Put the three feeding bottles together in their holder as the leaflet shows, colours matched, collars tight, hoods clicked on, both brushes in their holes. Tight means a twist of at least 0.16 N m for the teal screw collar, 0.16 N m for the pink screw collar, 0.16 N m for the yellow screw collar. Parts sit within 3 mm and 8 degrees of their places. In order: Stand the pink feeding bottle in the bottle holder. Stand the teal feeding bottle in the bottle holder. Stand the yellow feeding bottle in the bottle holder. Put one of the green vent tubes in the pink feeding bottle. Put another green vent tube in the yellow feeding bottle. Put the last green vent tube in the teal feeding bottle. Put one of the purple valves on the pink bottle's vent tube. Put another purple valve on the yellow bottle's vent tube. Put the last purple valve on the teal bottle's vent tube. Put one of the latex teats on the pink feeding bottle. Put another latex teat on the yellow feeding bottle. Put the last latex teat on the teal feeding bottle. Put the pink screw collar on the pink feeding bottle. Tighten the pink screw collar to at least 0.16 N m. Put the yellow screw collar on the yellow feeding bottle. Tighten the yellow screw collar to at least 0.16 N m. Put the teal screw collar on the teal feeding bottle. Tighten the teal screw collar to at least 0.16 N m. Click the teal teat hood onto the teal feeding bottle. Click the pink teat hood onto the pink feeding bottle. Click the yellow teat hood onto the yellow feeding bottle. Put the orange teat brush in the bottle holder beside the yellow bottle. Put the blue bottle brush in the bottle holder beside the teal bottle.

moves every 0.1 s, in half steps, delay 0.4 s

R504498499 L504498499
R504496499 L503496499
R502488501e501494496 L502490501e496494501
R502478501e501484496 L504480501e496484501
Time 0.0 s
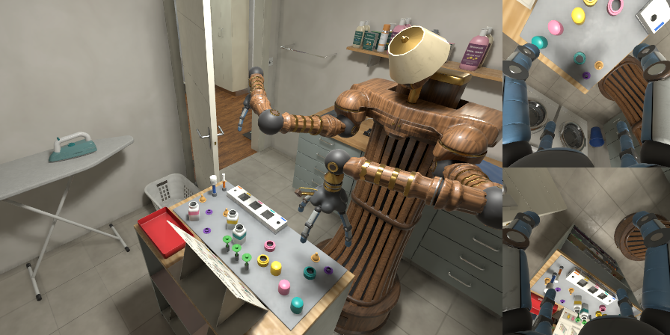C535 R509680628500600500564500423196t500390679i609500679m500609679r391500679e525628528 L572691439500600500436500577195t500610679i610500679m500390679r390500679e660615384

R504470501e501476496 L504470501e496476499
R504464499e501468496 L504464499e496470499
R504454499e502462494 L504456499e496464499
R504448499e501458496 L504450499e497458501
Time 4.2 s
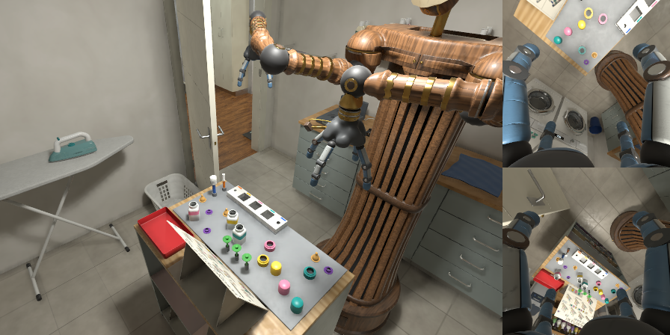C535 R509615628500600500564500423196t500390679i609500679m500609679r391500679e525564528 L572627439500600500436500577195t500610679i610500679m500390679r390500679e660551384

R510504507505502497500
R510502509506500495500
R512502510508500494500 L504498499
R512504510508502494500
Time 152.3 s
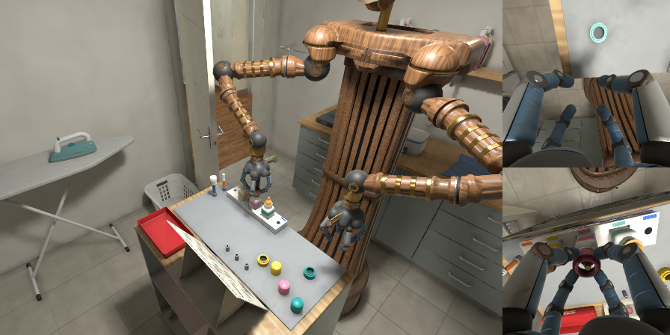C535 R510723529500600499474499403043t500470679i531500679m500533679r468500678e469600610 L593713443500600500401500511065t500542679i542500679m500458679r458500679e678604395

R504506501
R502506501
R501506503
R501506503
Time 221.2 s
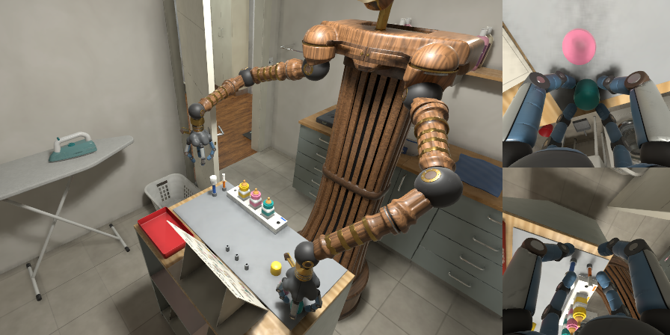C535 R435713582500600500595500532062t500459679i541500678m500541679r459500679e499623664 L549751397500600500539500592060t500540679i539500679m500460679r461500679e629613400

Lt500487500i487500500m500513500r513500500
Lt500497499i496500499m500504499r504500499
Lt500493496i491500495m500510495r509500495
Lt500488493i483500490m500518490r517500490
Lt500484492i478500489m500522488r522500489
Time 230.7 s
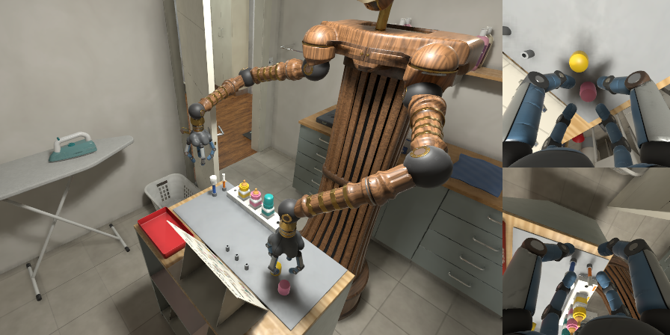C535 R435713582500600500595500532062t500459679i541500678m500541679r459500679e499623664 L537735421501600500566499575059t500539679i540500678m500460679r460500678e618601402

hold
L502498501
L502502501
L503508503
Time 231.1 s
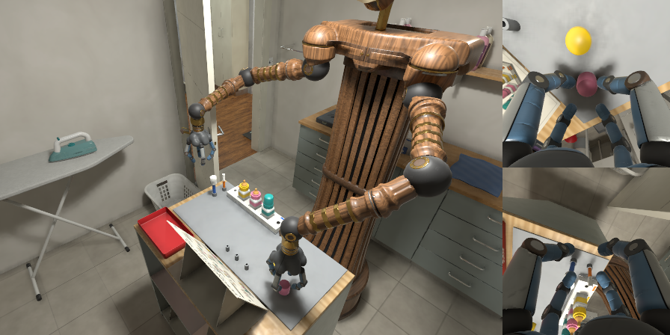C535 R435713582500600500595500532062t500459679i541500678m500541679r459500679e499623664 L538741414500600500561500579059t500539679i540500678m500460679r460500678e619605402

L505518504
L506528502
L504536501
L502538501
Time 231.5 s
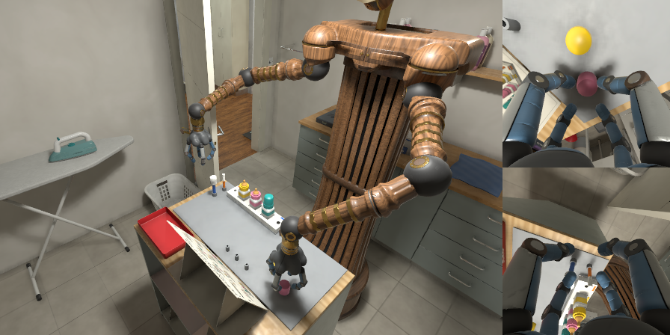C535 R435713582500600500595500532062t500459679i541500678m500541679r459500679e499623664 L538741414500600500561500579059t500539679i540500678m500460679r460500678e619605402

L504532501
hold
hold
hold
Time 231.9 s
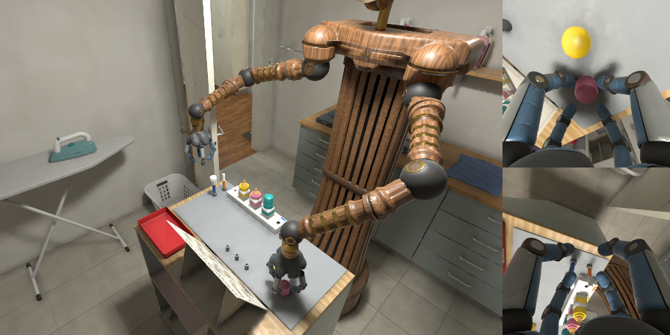C535 R435713582500600500595500532062t500459679i541500678m500541679r459500679e499623664 L538748415500600500561500579059t500539679i540500678m500460679r460500678e618611404

hold
hold
Lt500498500i499500500m500502500r501500500
Lt500492500i493500500m500507500r507500500
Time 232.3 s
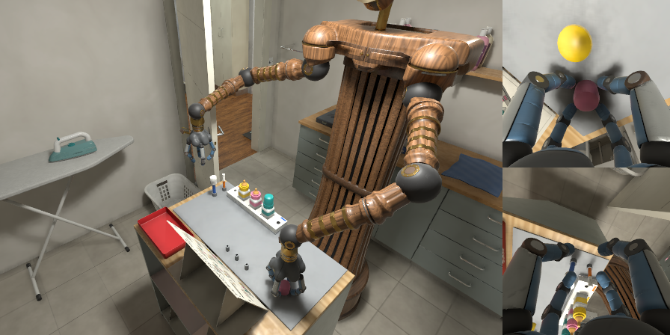C535 R435713582500600500595500532062t500459679i541500678m500541679r459500679e499623664 L538751415500600500561500579059t500539679i540500678m500460679r460500678e617612404

Lt500488500i489500500m500511500r511500500
Lt500488500i489500500m500511500r511500500
Lt500495500i490500500m500506500r510500500
Lt500497498i498500499m500504498r503500499
Lt500491495i490500494m500513493r511500494
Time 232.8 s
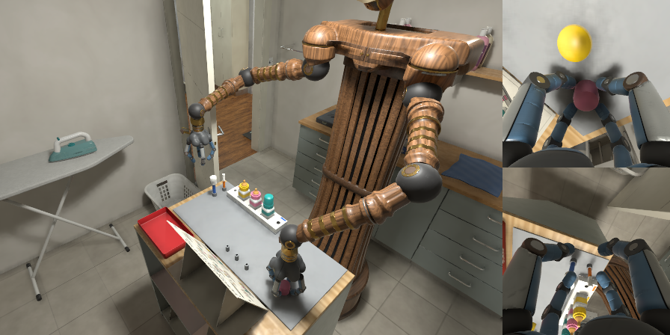C535 R435713582500600500595500532062t500459679i541500678m500541679r459500679e499623664 L538751415500600500561500579047t500532679i535500679m500466679r466500679e617612404

Lt500486493i482500490m500521490r519500490
L502498501t500484492i478499489m499524488r522500488
L501476509500506500500i479499490m499523489
L499448521500512500500
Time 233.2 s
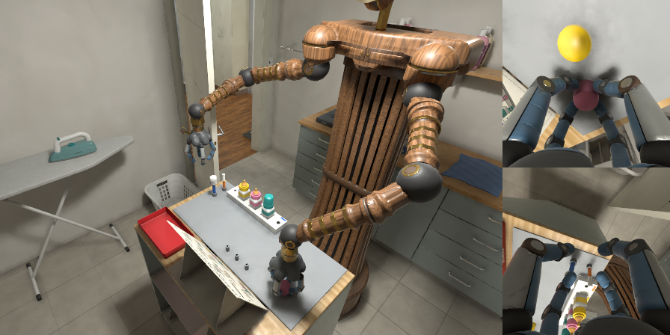C535 R435713582500600500595500532062t500459679i541500678m500541679r459500679e499623664 L538751415500600500561500579043t500530680i531500680m500468680r469500680e617612404

L492430540498514499500r520501490
L490424558500514500500
L488422568500514500500
L485422569501514498500
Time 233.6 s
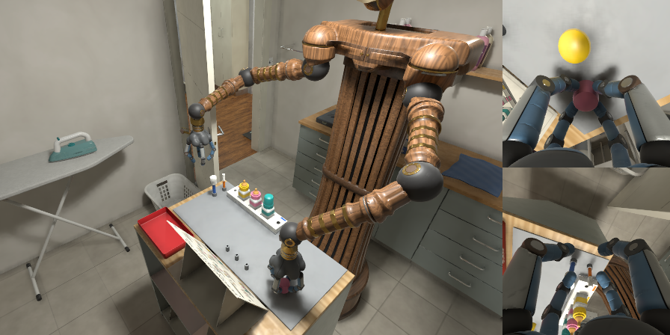C535 R435713582500600500595500532062t500459679i541500678m500541679r459500679e499623664 L538748416500600500564500577040t500529679i530501678m501469679r470500678e617611404

L485424569501514498500
L486424569503514499500
L488424568503516499500
L485424569500516500500
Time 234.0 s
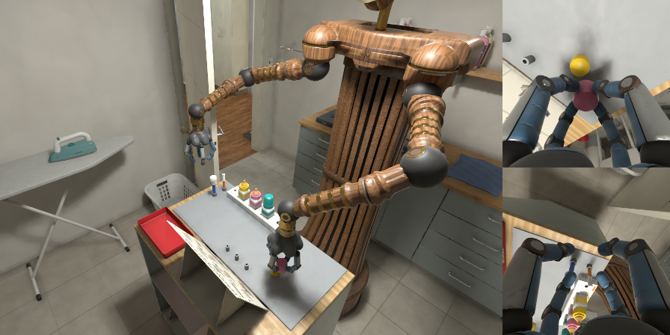C535 R435713582500600500595500532062t500459679i541500678m500541679r459500679e499623664 L535729431500600499573501569040t500529679i530501678m501469679r470500678e614595403

L485426571500514500500
L483428575501514498500
L484440579501514498500
L482452585503514499500
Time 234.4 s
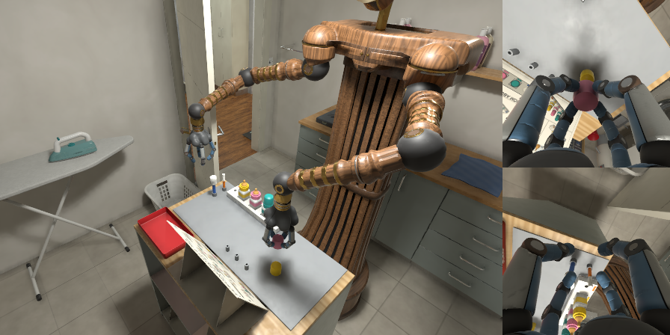C535 R435713582500600500595500532062t500459679i541500678m500541679r459500679e499623664 L531714445500600499579501561040t500529679i530501678m501469679r470500678e610587405

L481468593503514499500
L480480597500514500500
L479490599500514500500
L479496599500514500500
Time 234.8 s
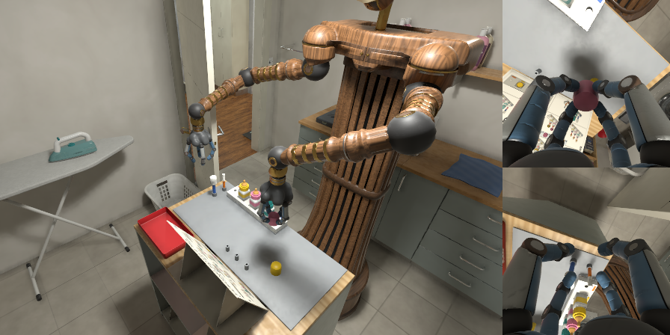C535 R435713582500600500595500532062t500459679i541500678m500541679r459500679e499623664 L527700462500600499585500552040t500529679i530501678m501469679r470500678e603578410

L479500599502514501500i479498490m498523489r520502490
L479500599502516501500
L482506598500516500500
L482514598499514502500
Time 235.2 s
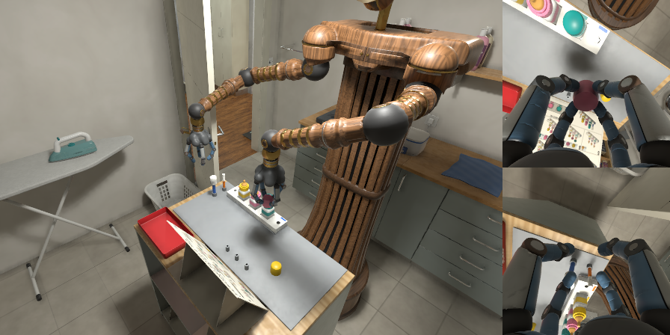C535 R435713582500600500595500532062t500459679i541500678m500541679r459500679e499623664 L522696484500600499591500542040t500529679i530501678m501469679r470500678e590577419

L483528594501514503500
L483542587502514501500
L484556579502514501500
L485564571501514503500
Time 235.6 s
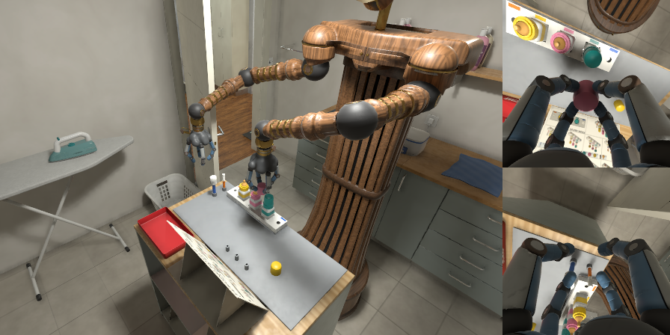C535 R435713582500600500595500532062t500459679i541500678m500541679r459500679e499623664 L516698506501600499595499532040t500529679i530500678m500469679r470500678e577580431

L492564544501514503500
L500556517499514502500
L504536501501510503500
L504516499
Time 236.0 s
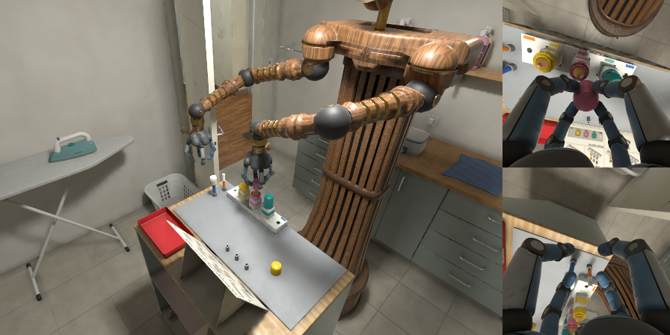C535 R435713582500600500595500532062t500459679i541500678m500541679r459500679e498623664 L511708525501600500598499521040t500529679i530500678m500469679r470500678e565589446

Lm500523489r521500490
L503500499
hold
hold
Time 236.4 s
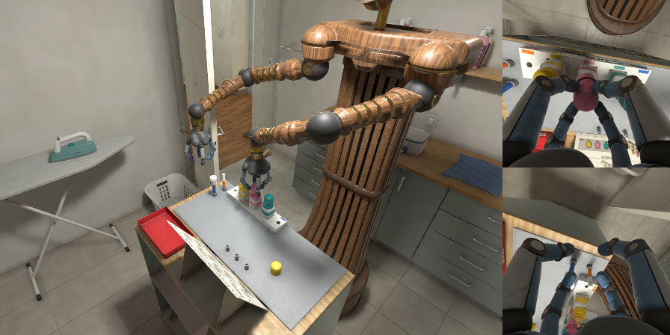C535 R435713582500600500595500532062t500459679i541500678m500541679r459500679e498623664 L510719529500600500599500513040t500529679i530500678m500469679r470500678e562597453

L504498499
hold
hold
L507496498
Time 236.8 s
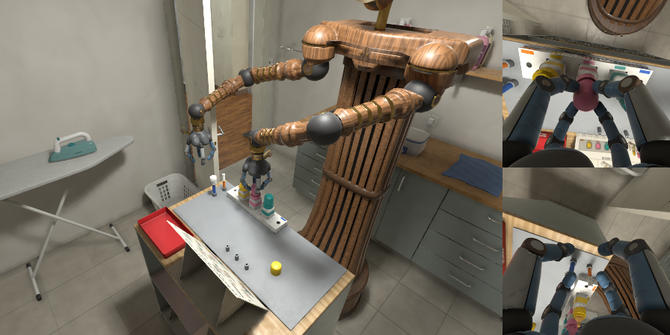C535 R435713582500600500595500532062t500459679i541500678m500541679r459500679e498623664 L510719529500600500599500513040t500529679i530500678m500469679r470500678e562598453

hold
hold
L502500501498500499500
hold
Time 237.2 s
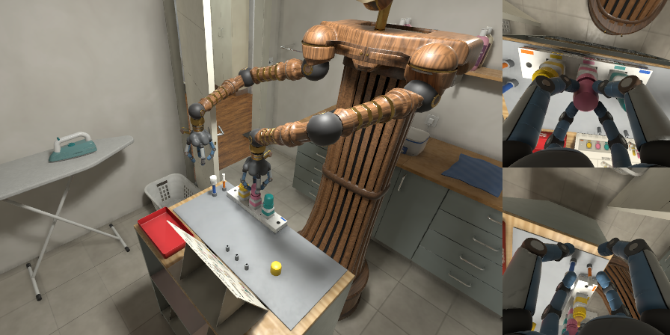C535 R435713582500600500595500532062t500459679i541500678m500541679r459500679e498623664 L511719529500600500599500513040t500529679i530500678m500469679r470500678e562598453

hold
L503500499
L503504499
L504508499
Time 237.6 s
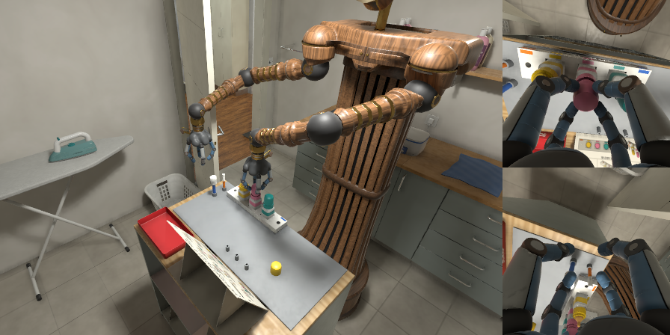C535 R435713582500600500595500532062t500459679i541500678m500541679r459500679e498623664 L511719529500600499599500513040t500529679i530500678m500469679r470500678e562598453

L504510499
L503510499
L502508501
L503510499
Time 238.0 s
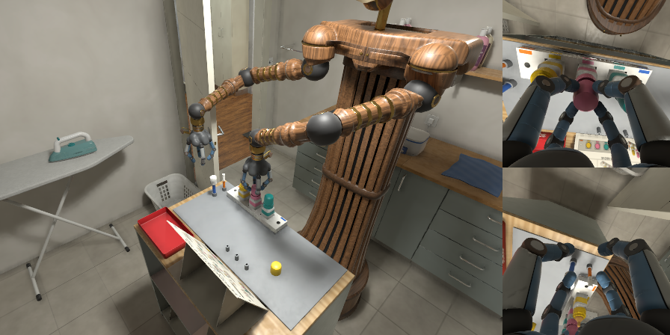C535 R435713582500600500595500532062t500459679i541500678m500541679r459500679e498623664 L511720528500600499599500513040t500529679i530500678m500469679r470500678e562598453

L503512499
L503498499
hold
hold
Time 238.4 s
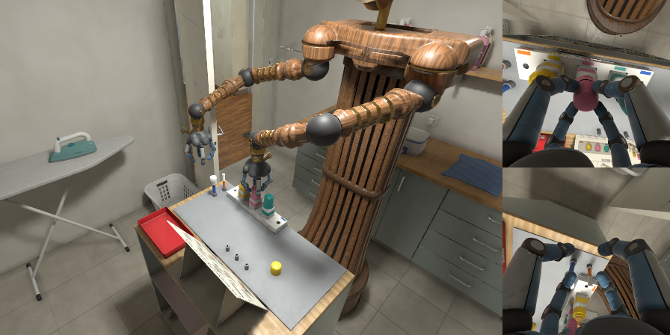C535 R435713582500600500595500532062t500459679i541500678m500541679r459500679e498623664 L511722529500600499599500513040t500529678i530500678m500469679r470500678e562599454

hold
hold
hold
Lt500489495i485499493m500517492r516500493
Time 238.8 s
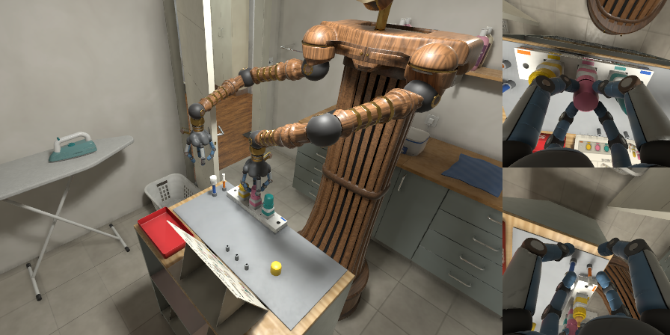C535 R435713582500600500595500532062t500459679i541500678m500541679r459500679e498623663 L511722529500600500599500513040t500529678i530500678m500469679r470500678e562599454

Lt500496499i495500498m500506498r506500498
Lt500501500i501500500m500499500r499500500
L503494499t500501500i501500500m500499500r499500500
L503470499500498500500t500502500i501500500m500498500r498500500
L504446495t500502499i502500499m500498499r498500499
L512438466500496500500t500506499i505500499m500495499r495500499
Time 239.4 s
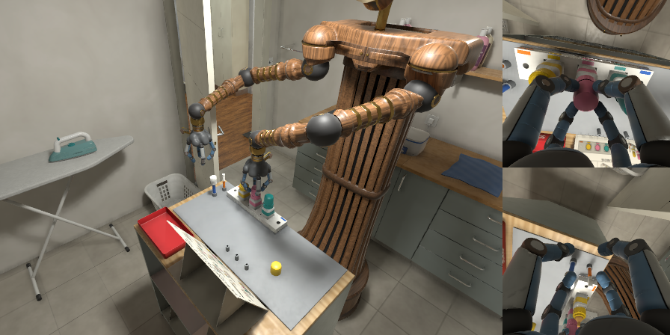C535 R435713582500600500595500532062t500459679i541500678m500541679r459500679e498623664 L511722528500600499599500513041t500529679i531501678m500468679r469500679e562599454

L519448435t500508500i507499500m500494500r493500500
L523466415502496501500
L526484405
L527496401500498500500i502500501
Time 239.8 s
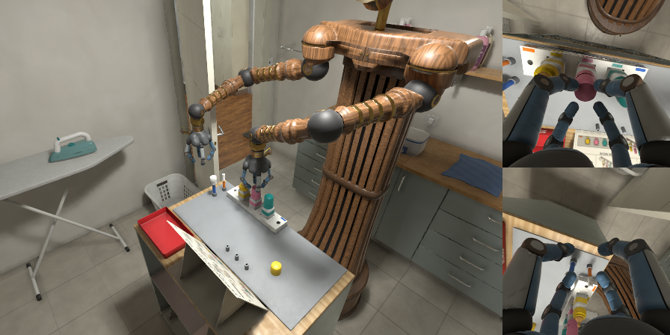C535 R435713582500600500595500532062t500459679i541500678m500541679r459500679e498623664 L511714527500600499599500514047t500532679i533501678m500466679r467500678e562595452

L525498403498496499500
L523498402
L523500402501498498500
L525508403501496498500
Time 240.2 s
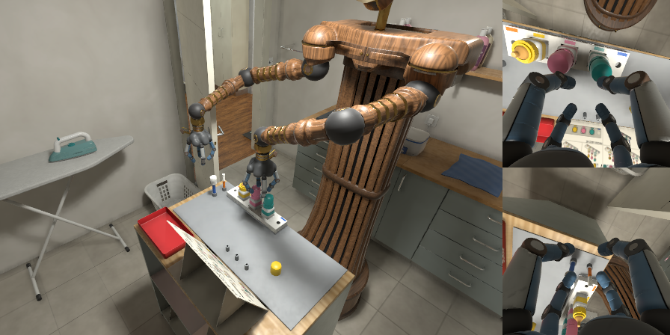C535 R435713582500600500595500532062t500459679i541500678m500541679r459500679e498623664 L516708508499600500599501516059t500539679i539500678m500461679r461500679e571588437

L525516403
L523526406498496499500
L524536411
L521548418499496502500
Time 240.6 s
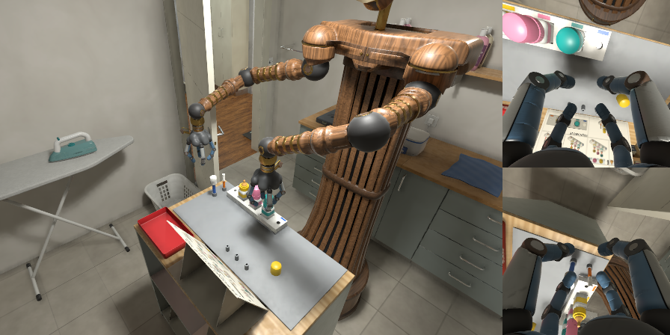C535 R435713582500600500595500532062t500459679i541500678m500541679r459500679e499623664 L521708486500600500598500519059t500539679i540500679m500460679r460500679e583585424

L520558422
L519562424500498500500
L519564424500496500500
L518564428499496502500
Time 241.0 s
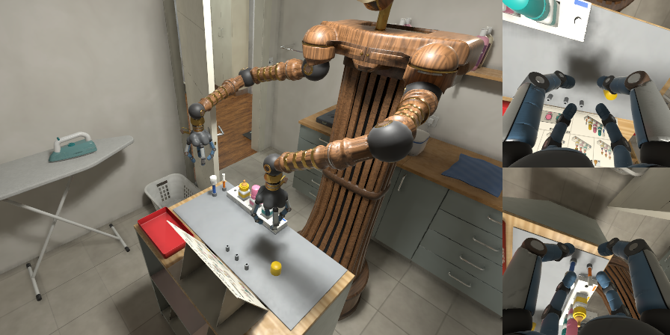C535 R435713582500600500595500532062t500459679i541500678m500541679r459500679e499623664 L525715465500600500598500521059t500539679i540500679m500460679r460500679e594586415

L521562431497496501500
L517552440
L515540454499498502500
L509520476
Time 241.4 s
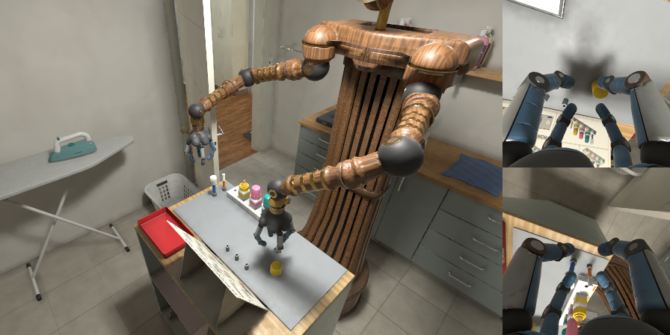C535 R435713582500600500595500532062t500459679i541500678m500541679r459500679e499623664 L529730448501600500597499524059t500539679i540500679m500460679r460500679e602595410

hold
hold
L502498501
L502502501
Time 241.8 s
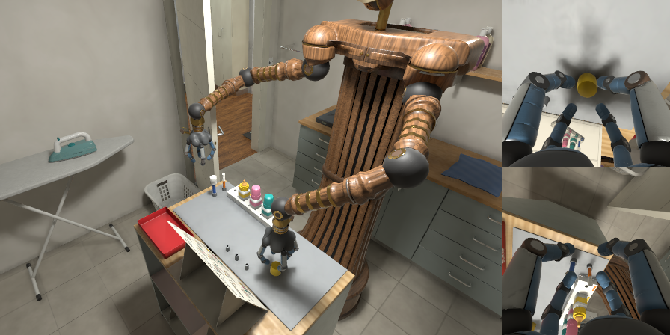C535 R435713582500600500595500532062t500459679i541500678m500541679r459500679e499623664 L532741436500600500597500526059t500539679i540500679m500460679r460500679e607603407

L503522499
L503544499
L502548501
L501538503500500500500e498546512
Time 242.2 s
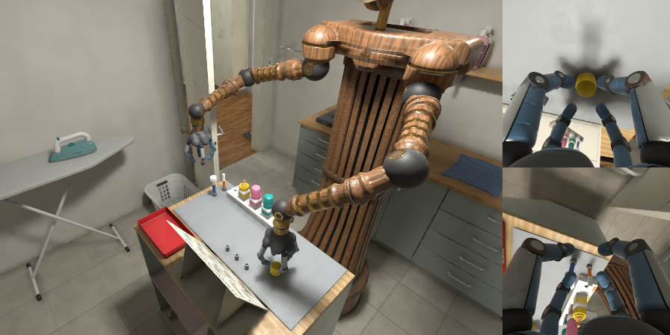C535 R435713582500600500595500532062t500459679i541500678m500541679r459500679e499623664 L532741436500600500597500525059t500539679i540500679m500460679r460500679e607603407

L502520501e504536506
hold
hold
hold
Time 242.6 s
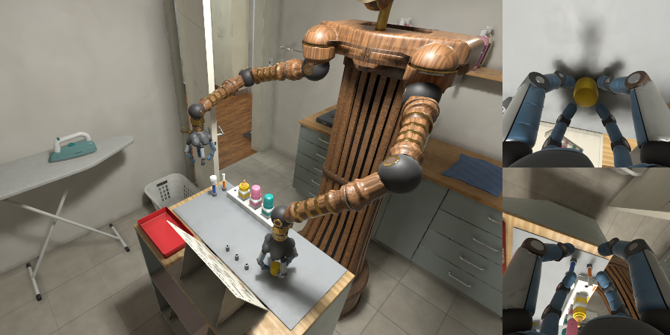C535 R435713582500600500595500532062t500459679i541500678m500541679r459500679e499623664 L532750436500600500597500525059t500539679i540500679m500460679r460500679e606609409

hold
hold
L502500501
L501500503
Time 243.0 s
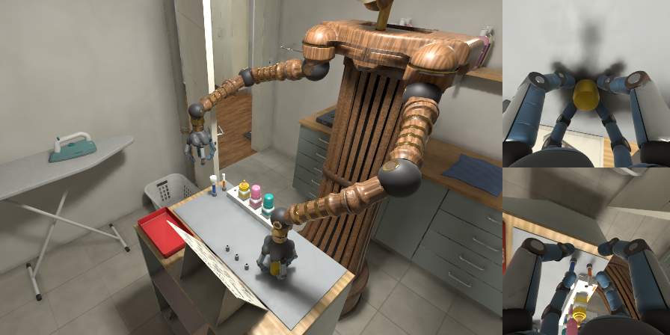C535 R435713582500600500595500532062t500459679i541500678m500541679r459500679e499623664 L532751436500600500597500525059t500539679i540500679m500460679r460500679e607613410

hold
L502498501
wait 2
Lt500494500i494500500m500505500r505500500
Lt500489500i488500500m500511500r511500500
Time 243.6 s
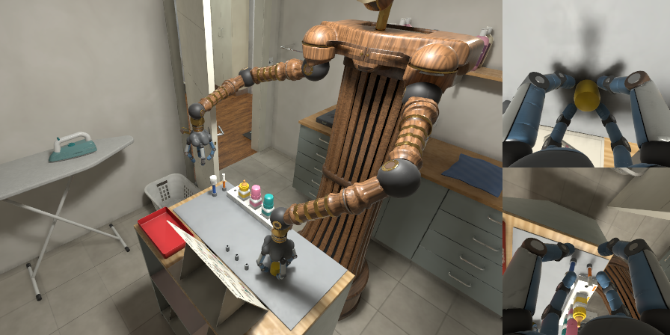C535 R435713582500600500595500532062t500459679i541500678m500541679r459500679e499623664 L531751437500600500597500525059t500539679i540500679m500460679r460500679e607613410

Lt500488500i487500500m500512500r512500500
Lt500498500i495500500m500505500r505500500
Lt500496497i494500496m500507496r506500496
Lt500490494i486500492m500515492r514500492
Lt500484492i479500488m500521488r521500488
Lm499520490r520500490
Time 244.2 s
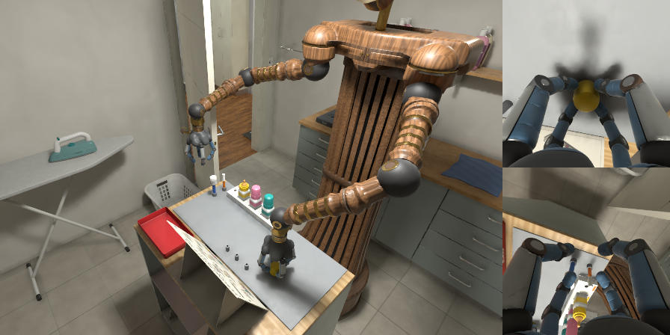C535 R435713582500600500595500532062t500459679i541500678m500541679r459500679e499623664 L531751437500600500597500526043t500531680i531500680m500468680r468500680e607613410

L500484506i480499490
L498460516r519500491
L491440535
L484430556
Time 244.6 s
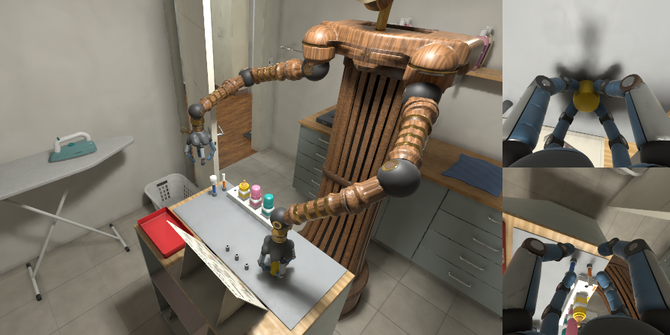C535 R435713582500600500595500532062t500459679i541500678m500541679r459500679e499623664 L531751436500600500597500526041t500530678i530500678m501469678r469500678e607613410

L478426571
L478426573
L478428573
L480430572
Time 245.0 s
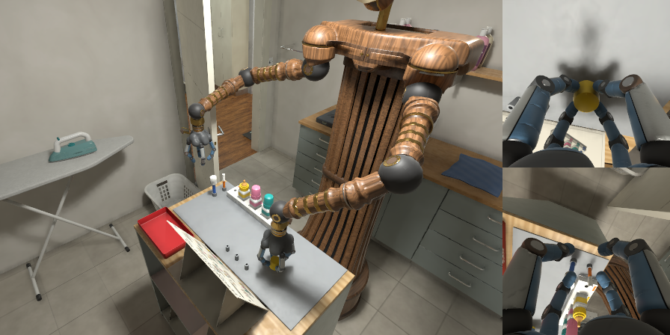C535 R435713582500600500595500532062t500459679i541500678m500541679r459500679e499623664 L529742442500600500597500526040t500530678i530500678m500470678r469500677e604605410

L480430573
L480430573
L478436577
L474444582
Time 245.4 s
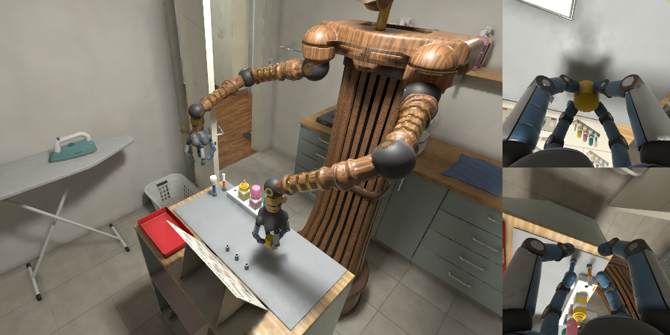C535 R435713582500600500595500532062t500459679i541500678m500541679r459500679e499623664 L524728456500600499597500526040t500530678i530500678m500470678r469500677e599598412

L473456586
L473466592
L471478596
L471490596
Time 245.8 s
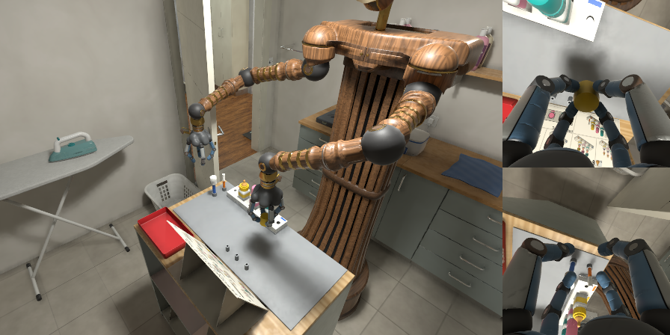C535 R435713582500600500595500532062t500459679i541500678m500541679r459500679e499623664 L519713473500600500597500526040t500530678i530500678m500470678r469500677e590589418

L471498598
L470498600
L473498599
L473498599
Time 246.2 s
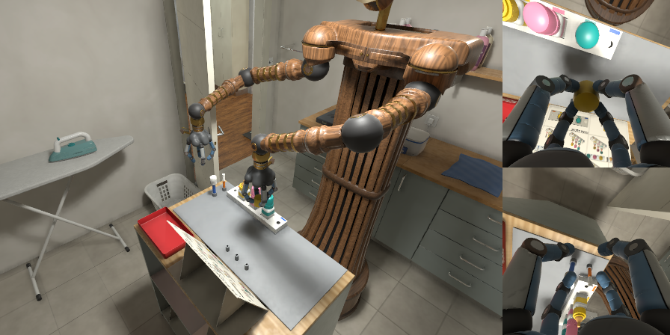C535 R435713582500600500595500532062t500459679i541500678m500541679r459500679e499623664 L512705493500600500597500526040t500530678i530500678m500470678r469500677e579587428

L471498598
L471500598i481499491m498519491r519501491
L473514592
L475536587
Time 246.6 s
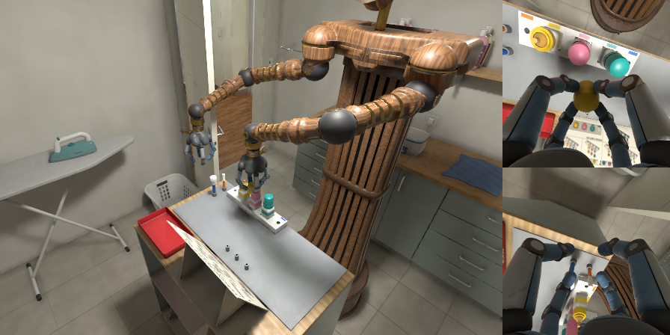C535 R435713582500600500595500532062t500459679i541500678m500541679r459500679e498623664 L505705515501600500597499526040t500530678i530500678m500470678r469500677e567590444

L481548563
L494554528
L501544503
L504526495
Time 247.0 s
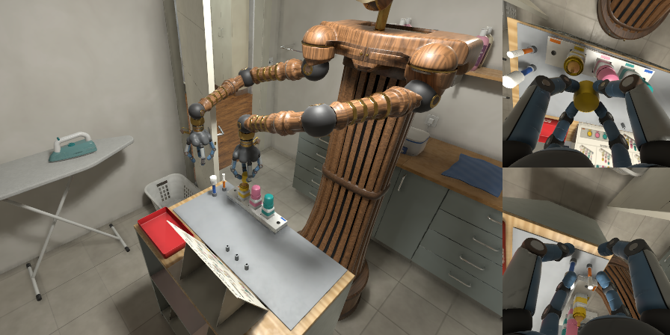C535 R435713582500600500595500532062t500459679i541500678m500541679r459500679e498623664 L498707537501600500597499526040t500530678i530500678m500470678r469500677e557595462

L504510495
hold
hold
hold
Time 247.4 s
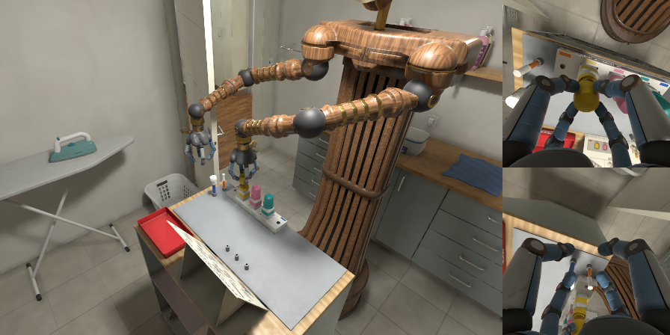C535 R435713582500600500595500532062t500459679i541500678m500541679r459500679e498623664 L495718546501600499597499526040t500530678i530500678m500470678r469501677e554604472

hold
L504498499
L507500498
L509502499
